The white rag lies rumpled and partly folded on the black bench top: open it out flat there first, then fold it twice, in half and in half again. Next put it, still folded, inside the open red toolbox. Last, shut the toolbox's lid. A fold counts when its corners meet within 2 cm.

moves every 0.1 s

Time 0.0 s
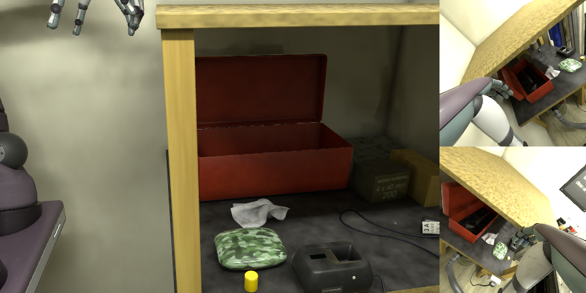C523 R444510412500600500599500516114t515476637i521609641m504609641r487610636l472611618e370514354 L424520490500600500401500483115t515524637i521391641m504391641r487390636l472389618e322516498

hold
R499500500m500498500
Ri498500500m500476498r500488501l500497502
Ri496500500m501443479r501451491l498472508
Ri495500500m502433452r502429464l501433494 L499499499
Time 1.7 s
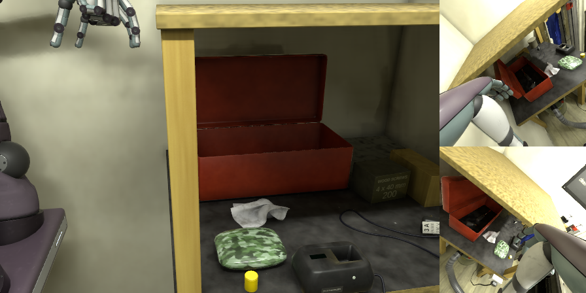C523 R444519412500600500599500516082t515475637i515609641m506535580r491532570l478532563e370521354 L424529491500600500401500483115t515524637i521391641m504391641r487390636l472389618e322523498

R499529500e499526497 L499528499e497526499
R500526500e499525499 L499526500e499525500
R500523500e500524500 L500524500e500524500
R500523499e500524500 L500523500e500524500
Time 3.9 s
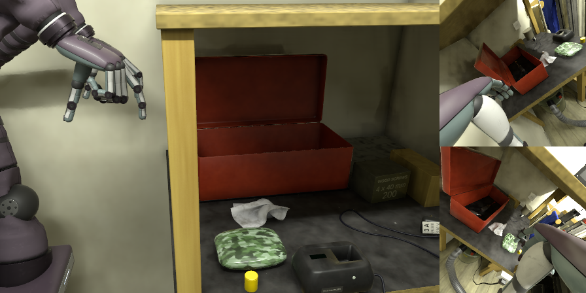C523 R444551412500600500599500516080t515476638i515608641m506535580r491532570l478532563e370555354 L424561490500600500401500483115t515524637i521391641m504391641r487390636l472389618e322558498

R509510503500504498500t500510502i500488500
R516519506500507497500t500513500i500488500
R523528508500511495500t500513500i500488500
R530537510500514494500t500512500i500488500
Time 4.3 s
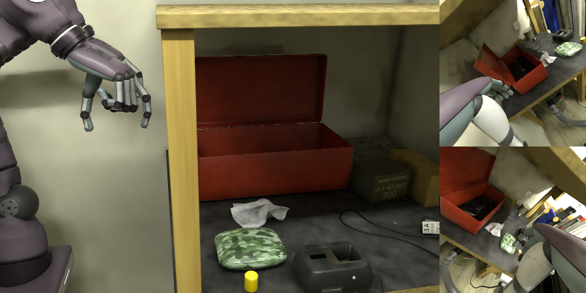C523 R450557414503600500600497508055t515493640i515591641m506535580r491532570l478532563e370556354 L424561490500600500401500483115t515524637i521391641m504391641r487390636l472389618e322558498

R534542512500516493500t500505501i500494500m500500499l500500499
R537543514500517493500t501517500i501482498m500500496r500501497l500500497
R539542515500518495500t500507500i500493499m500500499r500500499l500500499
R541539515501519497500t500517499i500483498m500500497r500501497l500501498
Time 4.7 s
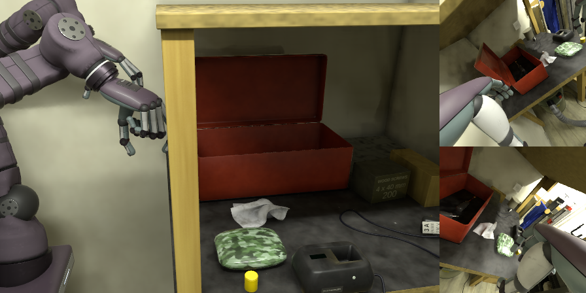C523 R464572419511599498599489487032t516508640i516574639m506535577r491533568l478532561e373555357 L424561490500600500401500483115t515524637i521391641m504391641r487390636l472389618e322558498

R542536516501520499500t499492499i499509501m500500502r500499502l500500502
R543534516501520500500m500500502
R543532517501521501500
R544531516501521502500t500496500r500500501
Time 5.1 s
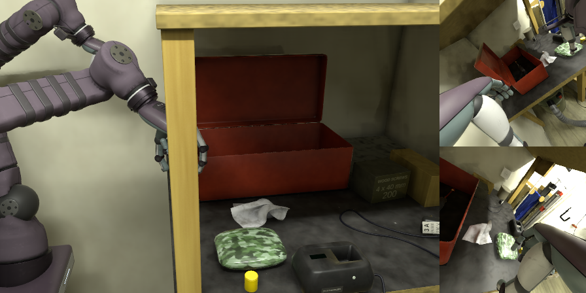C523 R479585425509600497592490462042t515502639i515582640m506535580r491532570l478532563e385554370 L424561490500600500401500483115t515524637i521391641m504391641r487390636l472389618e322558498

R544530517502521503500
R543530516502521503500
R540529515502521502500
R537527515501521501500
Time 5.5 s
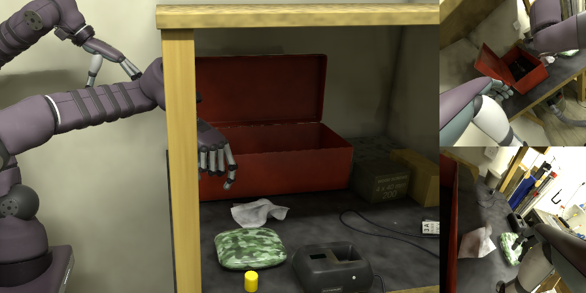C523 R495596431504600497579495439044t515501639i515583640m506535580r491532570l478532563e400559387 L424561491500600500401500483115t515524637i521391641m504391641r487390636l472389618e322558498

R535525514501521501500
R533523513502521501500
R531521512502521501500
R527519510502519501500
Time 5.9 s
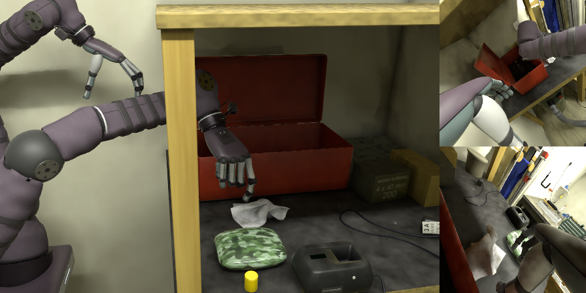C523 R508605436502600498560497420044t515501639i515583640m506535580r491532570l478532563e414570404 L424561491500600500401500483115t515524637i521391641m504391641r487390636l472389618e322558498

R522517509501516501500
R516512506501512500500
R510508504501508500500
hold
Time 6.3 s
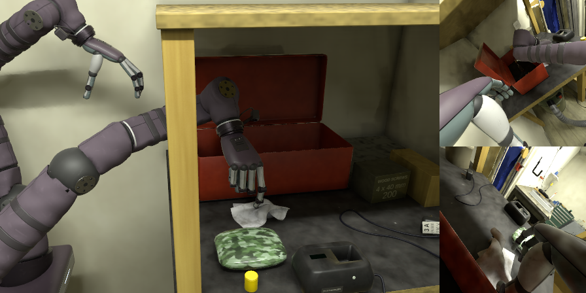C523 R514610440501600499546499411044t515501639i515583640m506535580r491532570l478532563e424583416 L424561491500600500401500483115t515524637i521391641m504391641r487390636l472389618e322558498

R501501500
hold
hold
hold
hold
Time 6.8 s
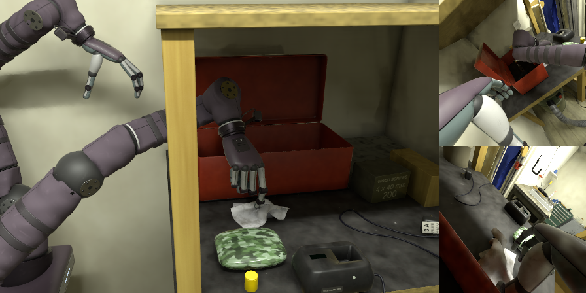C523 R515611440500600500545499411044t515501639i515583640m506535580r491532570l478532563e425585417 L424561491500600500401500483115t515524637i521391641m504391641r487390636l472389618e322558498

hold
R498499498
hold
hold
hold
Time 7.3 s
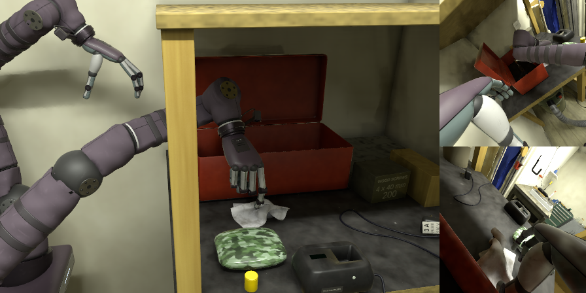C523 R515611440500600500545499411044t515501639i515583640m506535580r491532570l478532563e424584417 L424561491500600500401500483115t515524637i521391641m504391641r487390636l472389618e322558498

R499502498
R499505498
R499510498
R499514498499501500500
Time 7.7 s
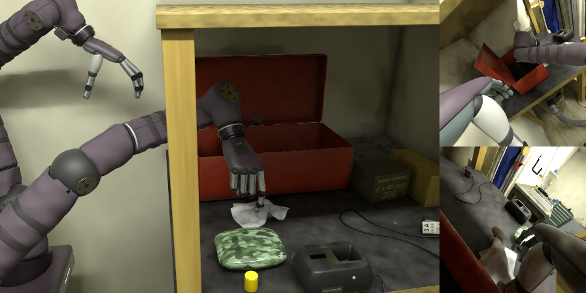C523 R515613439500600499545499411044t515501639i515583640m506535580r491532570l478532563e424583415 L424561491500600500401500483115t515524637i521391641m504391641r487390636l472389618e322558498

R500517498
R500517498
R499514498
R499510499
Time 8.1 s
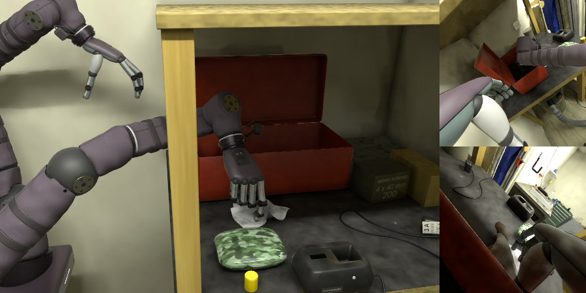C523 R515619439500600498544499410044t515501639i515583640m506535580r491532570l478532563e423581414 L424561491500600500401500483115t515524637i521391641m504391641r487390636l472389618e322558498

R499506499
R499504499
hold
hold
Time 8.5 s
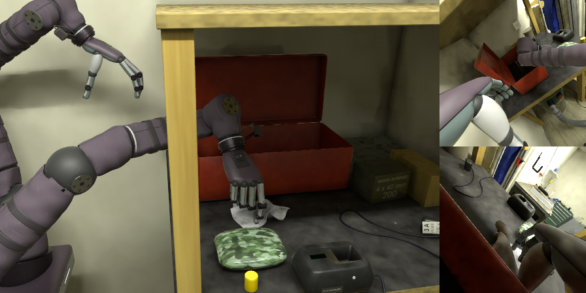C523 R515620439500600499544499410044t515500639i515583640m506535580r491532570l478532563e423581413 L424561491500600500401500483115t515524637i521391641m504391641r487390636l472389618e322558498

hold
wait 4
R496502499t499487500i500514500
R489502497500499500500t500480499i501523499
R482502496t500479498i501524499
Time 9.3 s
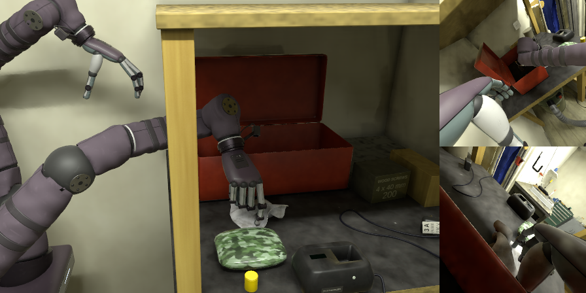C523 R514620439500600499544499410061t515490640i515595641m506535580r491532570l478532563e422579412 L424561491500600500401500483115t515524637i521391641m504391641r487390636l472389618e322558498

R479501495t500485497i501517498
R478500496
R479500496t500498500i500503500
R479500495t500510503i500493502r500500499
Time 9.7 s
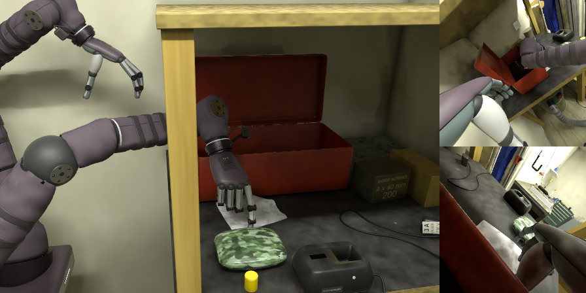C523 R506621437501600499545499411084t515475637i516612639m506535580r491532570l478532563e416572406 L424561491500600500401500483115t515524637i521391641m504391641r487390636l472389618e322558498

R479501495t500519505i499483503m500500497r500501497l500500497
R479502495t499506502i499492501m501500500r500501500l499500500
R479503495t499505501i499497500m500500501r500500501
R479504494t499511502i500491501m500500499r500500499l500500499
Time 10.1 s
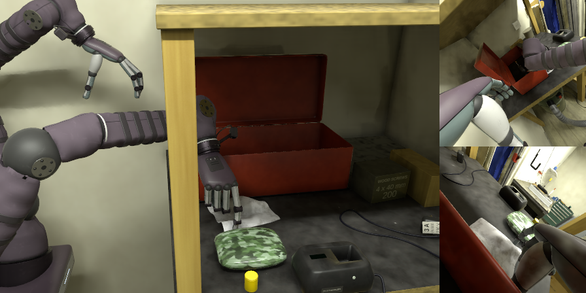C523 R499621436501600500545500410070t517484640i515602641m507535579r491533570l477532562e411567402 L424561491500600500401500484115t515524637i521391641m504391641r487390636l472389618e322558498

R478502495t499517502i500485501m500500496r500500496l501501497
R478502495t498512502i500489501
R478503495t498506500i500497500m500500496r500500496l500501497
R483503495t498503499i500501499m500500496r500501496l500501497
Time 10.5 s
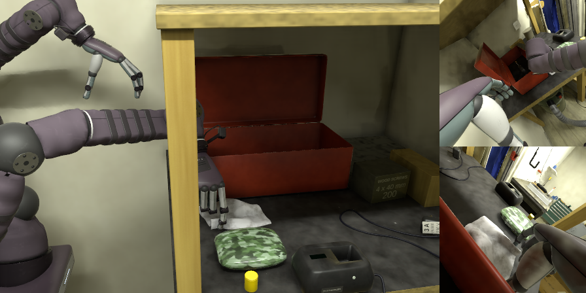C523 R492620434501600501544500410053t518495642i515590642m507535575r491533565l478533559e406563397 L424561491500600500401500483115t515524637i521391641m504391641r487390636l472389618e322558498

R489503497t497501499i500502499m500500496
R496502498m500501497r500501498l500501498
Rt498502500m500501500r500501500
Rm500500502r500500502l500499501
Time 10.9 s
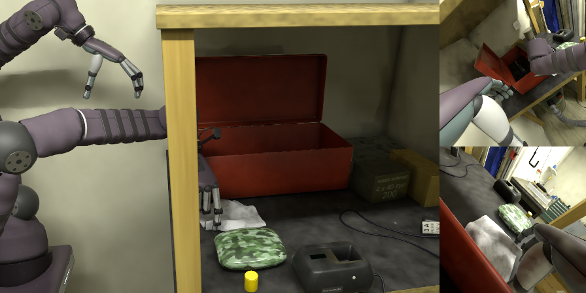C523 R489620434500600500545500410054t516495640i515592641m507536571r491534562l478534556e404562396 L424561491500600500401500483115t515524637i521391641m504391641r487390636l472389618e322558498

Rt499501499m500500503r500499503l500499502
Ri500501500m500499503r500499503l500499503
Rm500500503r500499503
R499498499500500500500t499502500i500499500m500500503l500499502
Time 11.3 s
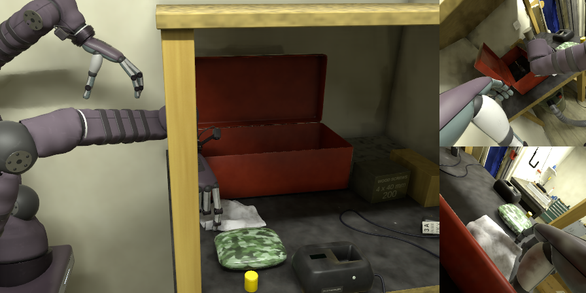C523 R489620434500600500545500411054t516495639i515592641m507535575r491533566l478533559e404562396 L424561491500600500401500483115t515524637i521391641m504391641r487390636l472389618e322558498

R499495499499500500500i500499500r500500502l500499502
R499491498499499500500m500500502
R498486499498497499500r500500501
R497482498499493499500t500487500i500509500m500500503r500499503l500500502
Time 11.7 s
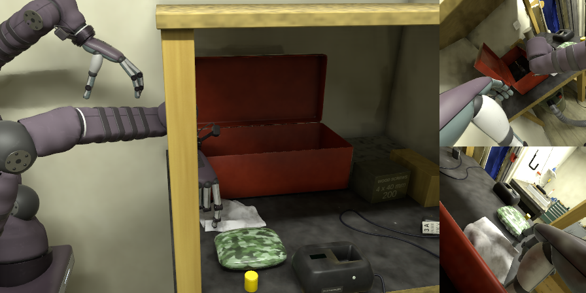C523 R489617434500600498547498412052t515497640i515592641m507535578r491533568l478532561e404561396 L424561491500600500401500483115t515524637i521391641m504391641r487390636l472389618e322558498

R496480498499489499500i500510500
R495481497499485499500t500490500
R494484497499481499500t500496500
R493486497499479499500
